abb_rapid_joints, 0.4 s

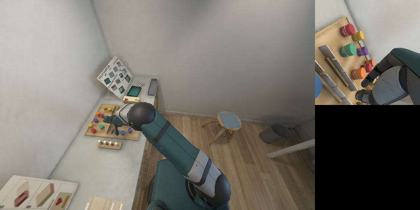R joints -62 55 90 -17 -34, 387 614 81, 45 13 -88, 1 99 15, 1, tips 15 35 124, 16 59 125, 6 44 74. Torso joints 697. Base. Head 9 51. Camera 15 186 823, 62 10 -78, 16 -99 0
MoveAbsJ [-62.5,55.1,89.8,-16.8,-34.5], vmax, fine, tool0;
g_MoveTo 1.4;
Set_thumb [15.1,34.8,124.4];
Set_index [15.8,58.6,125.2];
Set_middle [6.3,43.7,74.1];
Set_torso [696.8];
Set_base [0.0,0.0,0.0];
Set_head [9.1,51.0];

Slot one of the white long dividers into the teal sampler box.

MoveAbsJ [-62.5,54.8,89.8,-16.4,-34.4], vmax, fine, tool0;
g_MoveTo 1.5;
Set_thumb [15.5,35.5,123.8];
Set_index [16.1,58.9,125.2];
Set_middle [6.2,43.5,73.3];
Set_torso [689.2];
